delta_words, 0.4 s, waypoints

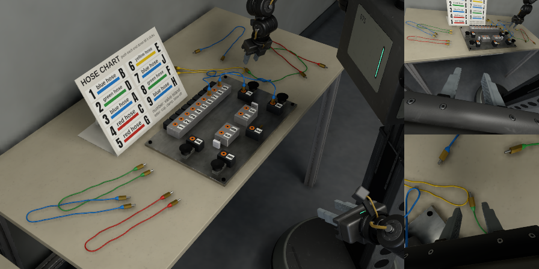R 216 1161 1761, -16 94 31, 88 -1 48, 40. L 309 903 751, -44 50 75, 86 0 50, 40. Base. Camera 1232, 1 67 74, 100 -1 0

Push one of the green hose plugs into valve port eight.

R right 1 down 12 tipaway 0 L right 1 tipaway 0 B500500500
